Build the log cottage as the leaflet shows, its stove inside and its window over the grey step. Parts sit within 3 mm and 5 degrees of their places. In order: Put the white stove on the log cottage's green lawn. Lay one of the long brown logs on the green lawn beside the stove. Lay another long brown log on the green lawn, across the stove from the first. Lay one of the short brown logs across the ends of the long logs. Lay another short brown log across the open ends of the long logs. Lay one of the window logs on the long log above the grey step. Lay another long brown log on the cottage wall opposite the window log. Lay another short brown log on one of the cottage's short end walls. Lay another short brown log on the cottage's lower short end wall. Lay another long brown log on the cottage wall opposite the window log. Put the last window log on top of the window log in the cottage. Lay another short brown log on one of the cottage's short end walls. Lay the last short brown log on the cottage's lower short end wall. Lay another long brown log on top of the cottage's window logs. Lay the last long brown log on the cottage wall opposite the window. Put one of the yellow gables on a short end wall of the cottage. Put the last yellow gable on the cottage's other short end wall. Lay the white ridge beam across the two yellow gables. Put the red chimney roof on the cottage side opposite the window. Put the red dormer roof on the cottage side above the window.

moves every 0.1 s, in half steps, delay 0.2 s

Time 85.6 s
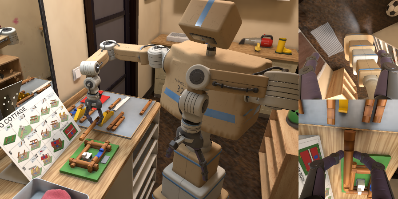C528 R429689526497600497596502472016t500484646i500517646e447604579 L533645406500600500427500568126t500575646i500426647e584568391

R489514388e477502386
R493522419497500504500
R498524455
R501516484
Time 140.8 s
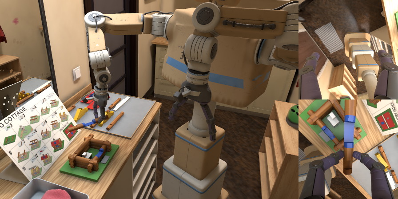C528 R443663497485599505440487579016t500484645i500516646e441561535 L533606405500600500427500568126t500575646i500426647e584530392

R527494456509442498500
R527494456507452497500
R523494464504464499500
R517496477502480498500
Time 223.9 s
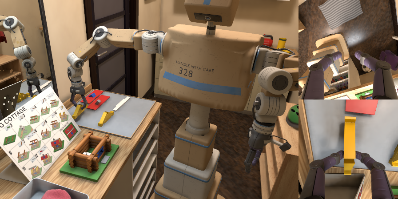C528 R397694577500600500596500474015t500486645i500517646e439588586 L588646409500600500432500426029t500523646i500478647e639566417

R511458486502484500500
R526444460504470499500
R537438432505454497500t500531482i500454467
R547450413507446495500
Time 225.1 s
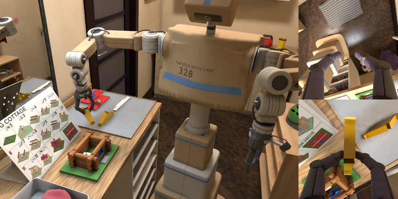C528 R420676533503599512579491560015t500486645i500517646e434587573 L588646409500600500432500426029t500523646i500478647e639566417

R556484401504446489500e495462377 Le496502499
R553488402504448489500e505462377
R550498410504454489500e519472377
R534510437502470492500e521488410
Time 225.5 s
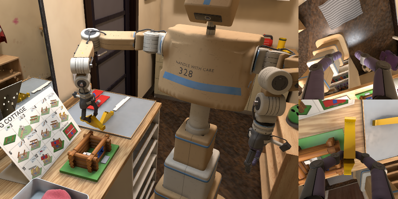C528 R431673511505598517547482587015t500486645i500517646e431582550 L588646409500600500432500426029t500523646i500478647e639566417

R521518467499484496500
R510514488
hold
hold
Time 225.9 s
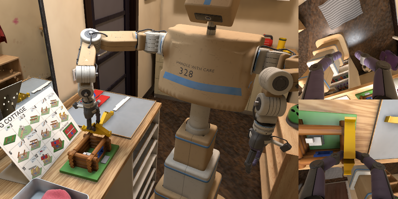C528 R438676499506598520527479594015t500486645i500517646e434579531 L589646408500600500432500426029t500523646i500478647e639566417

hold
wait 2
R501498504
hold
hold
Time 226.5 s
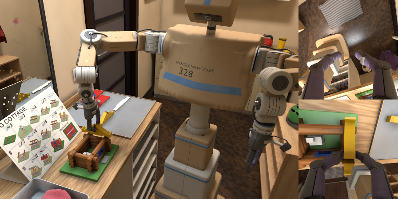C528 R438677499506598520527479594015t500486645i500517646e434580531 L589646409500600500432500426029t500523646i500478647e639566417

R502496502
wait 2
R502504500
R502510498
R502510498
R502510500
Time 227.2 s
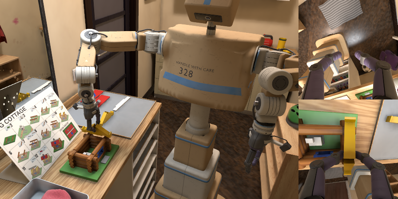C528 R438677499506598520527479594015t500486645i500517646e434580531 L589646409500600500432500426029t500523646i500478647e639566417

R502508502
hold
R500500498
R501498496500500502500
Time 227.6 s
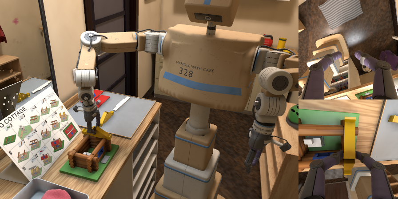C528 R438680499506598520527479594015t500486645i500517646e434582530 L589646409500600500432500426029t500523646i500478647e639566417

R502498502491500504500
R504498509482500507500
R504498511478500506500
R504498511478500506500
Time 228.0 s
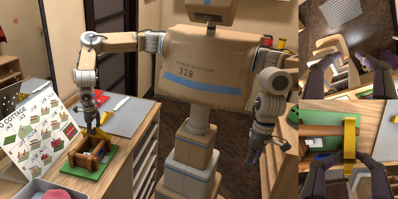C528 R437681498505598518528482594015t500486645i500517646e434582531 L589646408500600500432500426029t500523646i500478647e639566417

R505500507485500503500
R503500505
R502500502
Ri500453466
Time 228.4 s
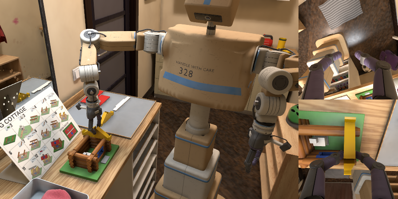C528 R438681500501600503528497596015t500486645i500517646e431582542 L589646409500600500432500426029t500523646i500478647e639566417

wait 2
Rt500516493i500473487
Rt500501500i500499500
Rt500498500i500502500
Rt500496500i500504500
Ri500503500
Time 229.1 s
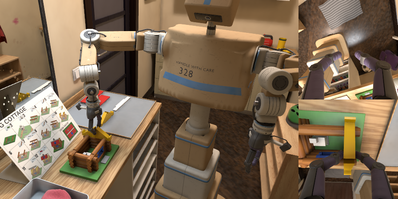C528 R438681500501600503528497596016t500484645i500517646e431582543 L589646409500600500432500426029t500523646i500478647e639566417

hold
Rt500498500
Rt500497500i500501500
R502492500i500501500
R502484500t500497501
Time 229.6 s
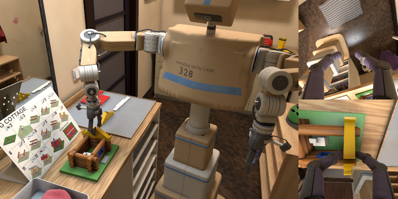C528 R438681500501600503528497596025t500480645i500521646e431583543 L588646409500600500432500426029t500523646i500478647e639566417

R504468503
R504450503i500501500
R493446517500512500500
R477456545500532500500
